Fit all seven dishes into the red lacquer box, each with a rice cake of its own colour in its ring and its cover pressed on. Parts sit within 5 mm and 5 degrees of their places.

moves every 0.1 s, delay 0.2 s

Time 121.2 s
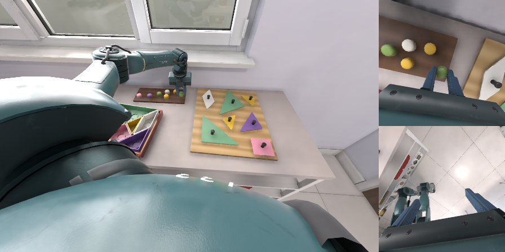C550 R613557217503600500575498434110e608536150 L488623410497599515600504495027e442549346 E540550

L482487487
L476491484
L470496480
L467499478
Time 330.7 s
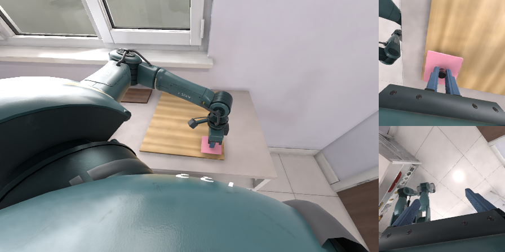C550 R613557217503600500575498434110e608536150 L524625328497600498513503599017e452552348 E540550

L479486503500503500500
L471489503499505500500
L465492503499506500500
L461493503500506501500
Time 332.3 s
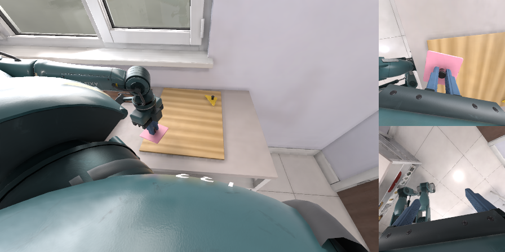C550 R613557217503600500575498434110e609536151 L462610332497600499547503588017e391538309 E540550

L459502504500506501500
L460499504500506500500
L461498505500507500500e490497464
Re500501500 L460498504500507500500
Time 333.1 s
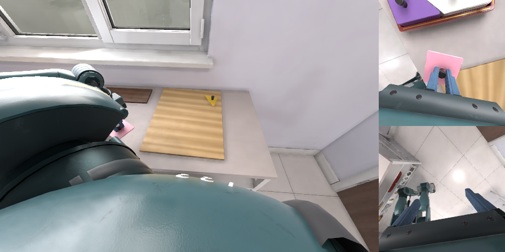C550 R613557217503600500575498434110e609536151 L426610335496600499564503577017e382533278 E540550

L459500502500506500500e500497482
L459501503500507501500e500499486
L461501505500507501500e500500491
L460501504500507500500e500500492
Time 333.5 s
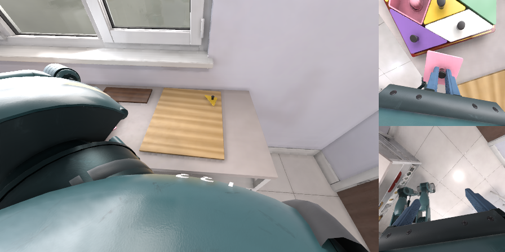C550 R613557217503600500575498434110e608536151 L408610336496600499571503570017e382533270 E540550

Re501502501 L460500503500507500500e500500493
L460498503500507500500e500501495
Re501502501 L462498505500506501500e500502499
L463500505500506501500e500502502
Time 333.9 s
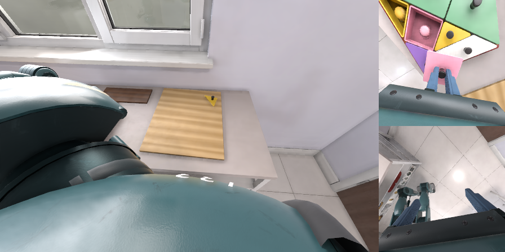C550 R613558217503600500575498434110e608535150 L391611338497600499578503562017e382533267 E540550

Re501502501 L464501504500507501500e500504503
L467501504500506500500
L472503503500504500500
L480504502500503501500
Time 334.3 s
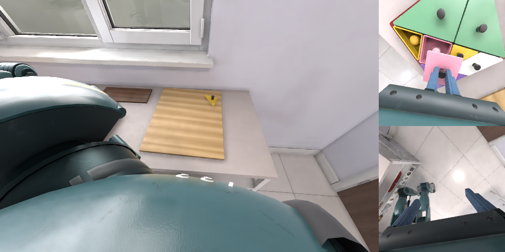C550 R613557217503600500575498434110e608536151 L375611340497600500583503555017e382535269 E540550

L488505501
L495507501501501500500
L499509501
L500510501500500500500
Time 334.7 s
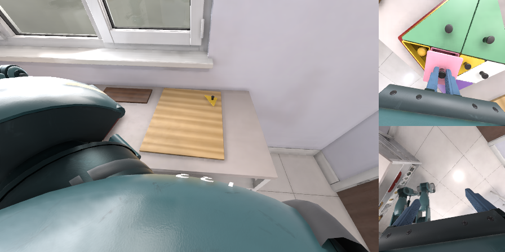C550 R613557217503600500575498434110e608536151 L369613340496600500585503552017e382536270 E540550

L500510501
L500508500
L500506500
L500504500
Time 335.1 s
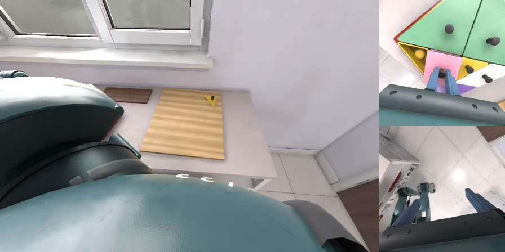C550 R613557217503600500575498434110e608536150 L369617341496600500585503552017e382537271 E540550

L500503500
hold
L500501500
hold
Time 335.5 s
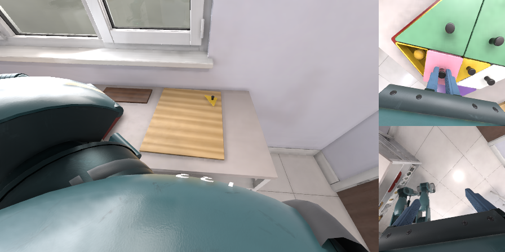C550 R613557217503600500575498434110e608536151 L369619341496600500585503552017e382537272 E540550

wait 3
L500501500
L500502499
L501503499
L501503499
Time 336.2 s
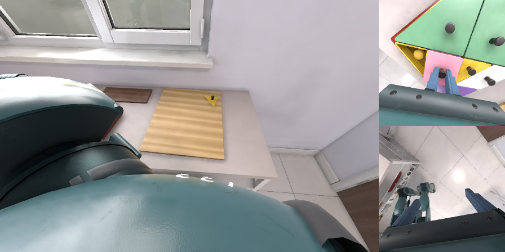C550 R613557217503600500575498434110e608536151 L369619341496600500585503552017e382537272 E540550

L500503500
hold
hold
hold
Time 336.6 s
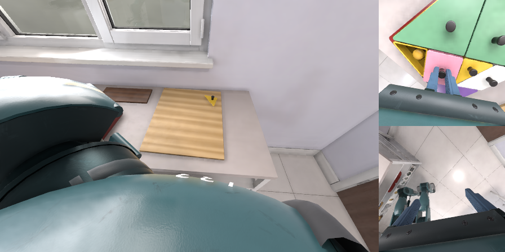C550 R613557217503600500575498434110e608536151 L369620340496600500585503552017e382538272 E540550

hold
hold
L500500501
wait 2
L500501500
hold
L500502500
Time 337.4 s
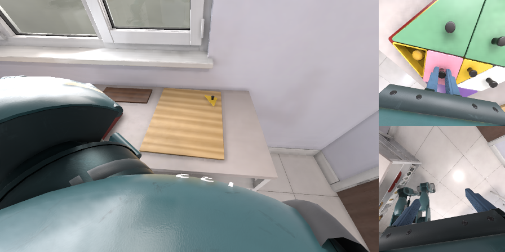C550 R613557217503600500575498434110e608536151 L369621341496600500585503552017e381538272 E540550

L500503500
L500503500e500505500
L501504500
L501505500
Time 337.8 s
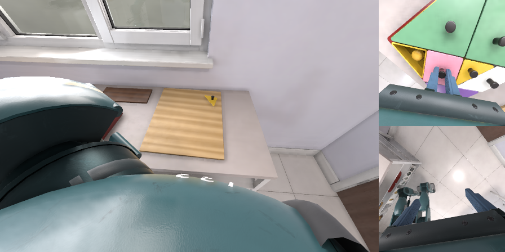C550 R613557217503600500575498434110e608536151 L369622341496600500585503552017e382538273 E540550

L500506500
L500507500
L500509500
L500511500
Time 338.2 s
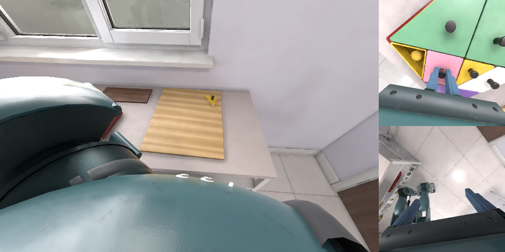C550 R613557217503600500575498434110e608536151 L368622341496600501585503552017e381539273 E540550

L500513500
L501515500
L501516500
hold
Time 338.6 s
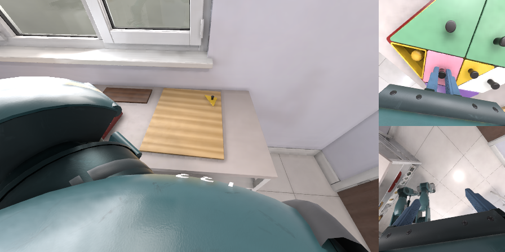C550 R613557217503600501575498434110e608536151 L368622341495600501585503553017e381539273 E540550

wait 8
L501513500
L501511500
L501510500
L501507500
L501505500
L501503500
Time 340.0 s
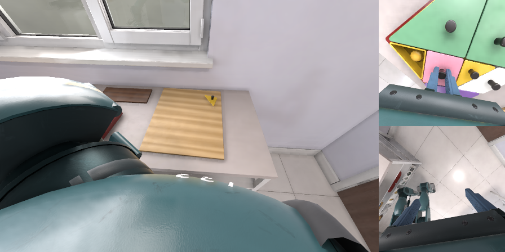C550 R613557217503600500575498434110e608536151 L368622341496600501585503553017e381539273 E540550

L501501500
L501499500
L500497500
L500495500
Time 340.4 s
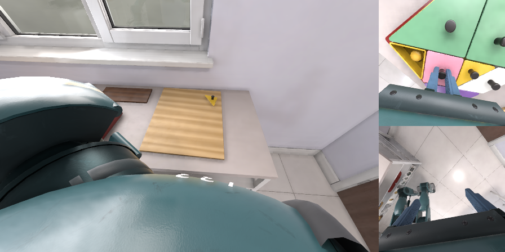C550 R613557217503600500575498434110e609536151 L369622341496600500585503552017e382538273 E540550

L500495500
L500496499
hold
hold
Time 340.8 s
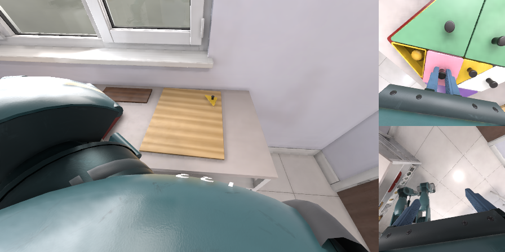C550 R613557217503600500575498434110e609536151 L369620341496600500585503552017e382538272 E540550

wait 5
L500501500
L500503500
L500503501
L501503501
L501503500
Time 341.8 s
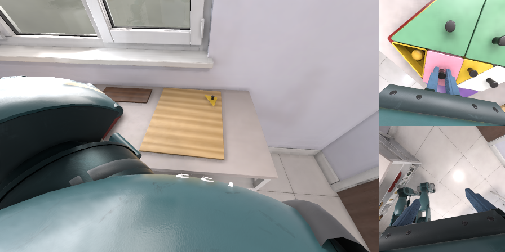C550 R613557217503600500575498434110e609536151 L369621341496600500585503552017e382538273 E540550

hold
L500501500
L500500500
hold
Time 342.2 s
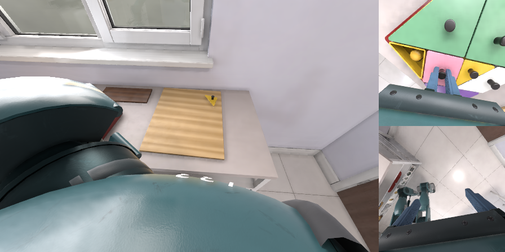C550 R613557217503600500575498434110e609536151 L369622341496600500585503552017e382538273 E540550

hold
L499500500500500500520
L499499500
hold
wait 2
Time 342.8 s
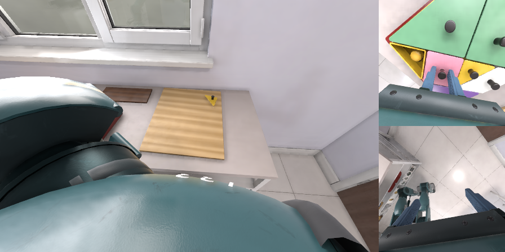C550 R613557217503600500575498434110e609536151 L369622341496600500585503552037e381538273 E540550

L500497500
L500493500e500501497
Re499497499 L500489500
L500485500
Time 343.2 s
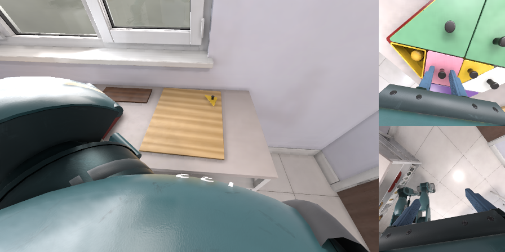C550 R613557217503600500575498434110e609536151 L369620341496600500585503552037e381538272 E540550

L501483500
L503483501
L509485504500501500500
L517489508e500498502
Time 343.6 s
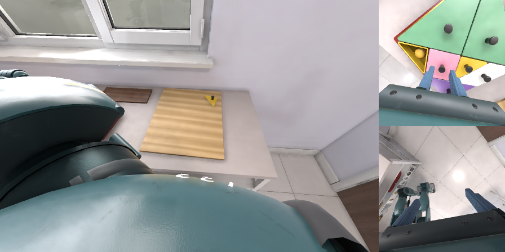C550 R613557217503600500575498434110e608536151 L370614341496600500585503552037e382535271 E540550

Re500500500 L529495511501502500500e500500505
L537499513501504501500e500500508
Re501502501 L540501514501504501500
L540502516501503500500
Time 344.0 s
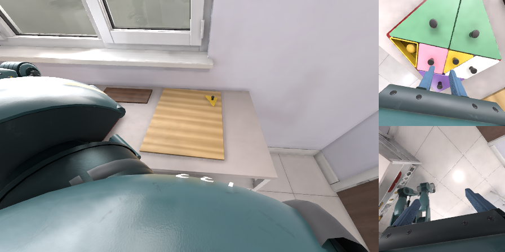C550 R613558217503600500575498434110e608536150 L381611345495600501587504549037e382535273 E540550

L539503517501504500500
L538502516502504501500
L539501515502503501500
L540500514501503500500
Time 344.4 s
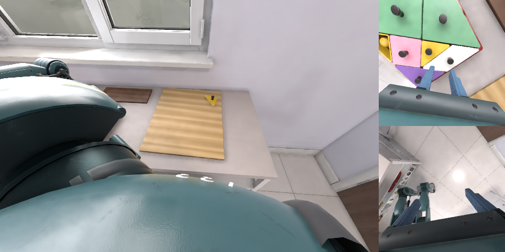C550 R613557217503600500575498434110e608536151 L398612352494600504590504544037e382535281 E540550

L539500514501504500500e505505524
Re500500500 L539500514502504500500e506506524
L539500515502504500500e507505526
L539501516501504501500e510503531
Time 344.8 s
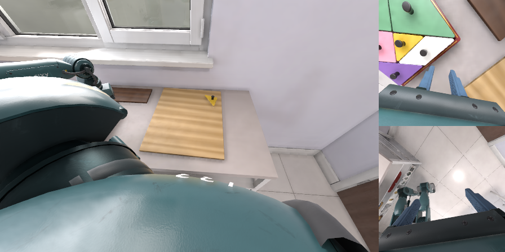C550 R613557217503600500575498434110e609536151 L416611359494600506592503540037e384536292 E540550

L540501514501504501500e511504530
L540501513502503500500e512504529
L540500513502503500500e514504529
L538500515501504500500e517504530
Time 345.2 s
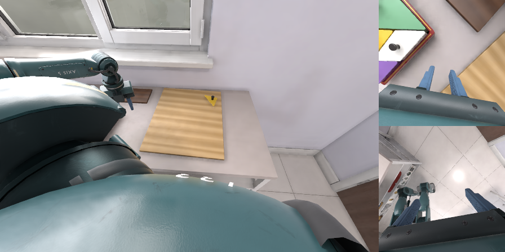C550 R613558217503600500575498434110e608536150 L433613365493599509594504535037e389538305 E540550

L539500515501504500500e519505530
L540500515502504500500
L539500515502504500500
L539501515501503501500
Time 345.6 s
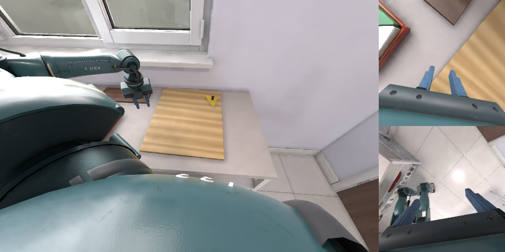C550 R613557217503600500575498434110e608536150 L450612372493599511596503529037e397540318 E540550

L539501516501503501500
L539500516502504500500
L540500515502504500500
L541501514502504500500
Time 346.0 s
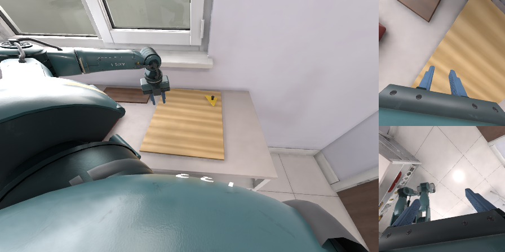C550 R613557217503600500575498434110e608536150 L465613378492599513597504525037e406541328 E540550

L541502515502504500500
L539502515502503500500
L540502515502503500500
L540501515502504500500
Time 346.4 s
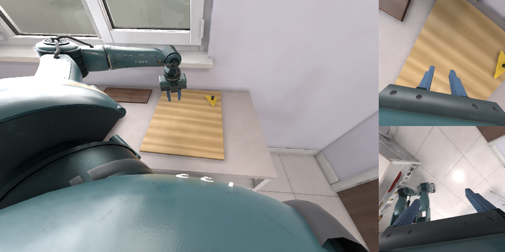C550 R613557217503600500575498434110e608536151 L485613385493598516598504519037e424543340 E540550

L540501515502504500500
L540502515502504500500
L540502515501504500500e540500510
L540501515501504500500
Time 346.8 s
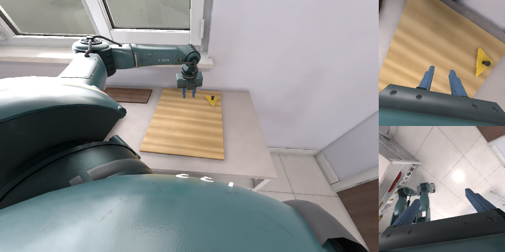C550 R613557217503600500575498434110e608536150 L503614392494598519599504513037e440545346 E540550

L539500515502504500500
L537501515502503500500
L534502515502503500500
L529504514502503500500
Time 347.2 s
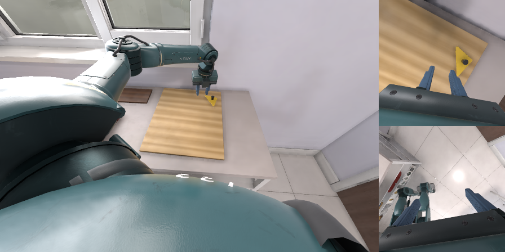C550 R613557217503600500575498434110e608536150 L520615399494598521600504508037e459546349 E540550

L521509511
L514514508
L510517506
L507516506
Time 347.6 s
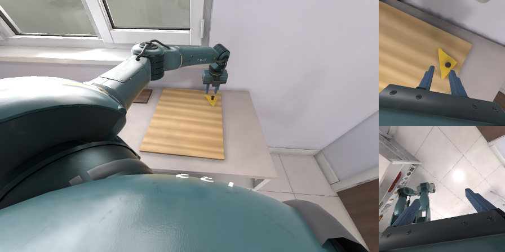C550 R613557217503600500575498434110e608536151 L530619403495597522600504505037e473549347 E540550

L504511504
L503506503
hold
L501501500
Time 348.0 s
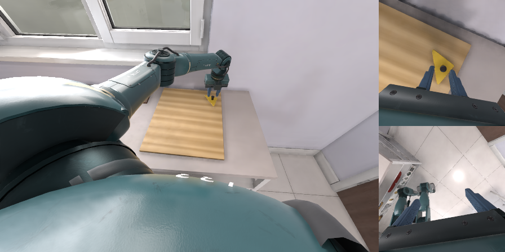C550 R613557217503600500575498434110e608536150 L532624405495597522600504505037e479552345 E540550

hold
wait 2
L499501501
L499503501
L500506501
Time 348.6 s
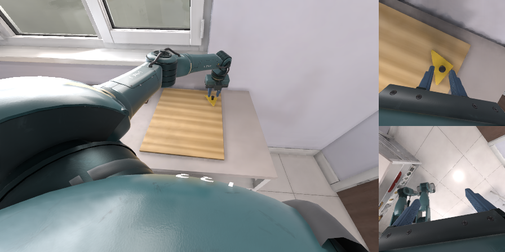C550 R613557217503600500575498434110e608536150 L532624405495597522600504505037e480552345 E540550

L501509502
L501511502
L501511502
L500508501
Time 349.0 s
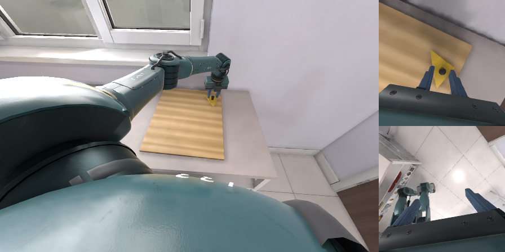C550 R613557217503600500575498434110e608536150 L532628406495597522600504505037e482554344 E540550

L500505501
L500503501
hold
hold
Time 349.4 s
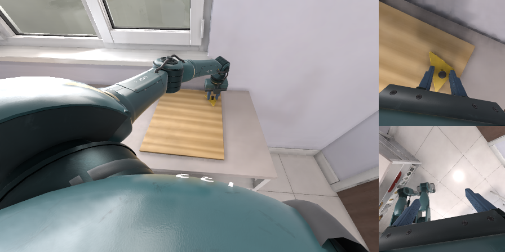C550 R613557217503600500575498434110e608536150 L532630407495597522600504505037e484556343 E540550

hold
L500499500500500500464
hold
hold
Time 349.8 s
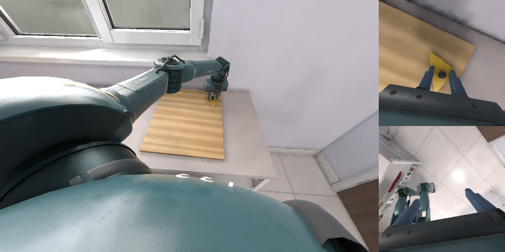C550 R613557217503600500575498434110e608536150 L533630407495597522600504505036e484556343 E540550

hold
hold
hold
hold
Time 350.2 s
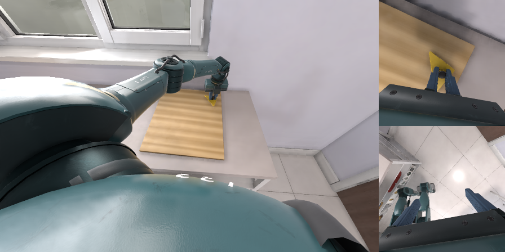C550 R613557217503600500575498434110e608536150 L533630407495597522600504505016e484556343 E540550

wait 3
L500498500
L500495499
L500490498
L499486497
L497483496
L492482495500499500500
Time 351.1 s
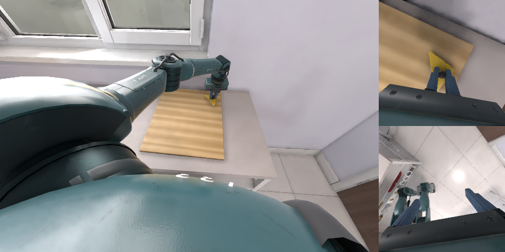C550 R613557217503600500575498434110e608536150 L533627406495597523600504505016e481554344 E540550

L486484493500498500500
L479487490500497500500
L473490488499496499500
L468492487499495500500
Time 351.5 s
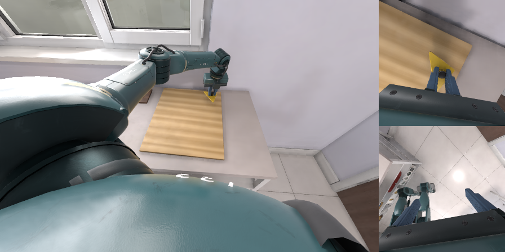C550 R613557217503600500575498434110e608536150 L528620403494597523600504507016e469549348 E540550

L464493488500494500500
L462493488500494500500
L461494487499494500500
L461495487499494500500
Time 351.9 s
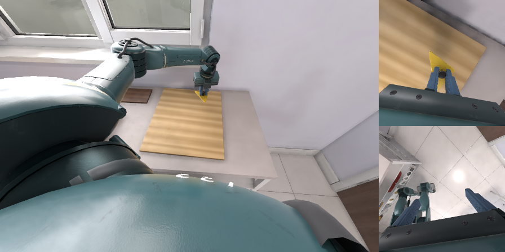C550 R613557217503600500575498434110e608536150 L514616398493597523599503515016e450546348 E540550

L461496486499494500500
L462497486500494500500
L462497485500494501500
L463497485499494501500
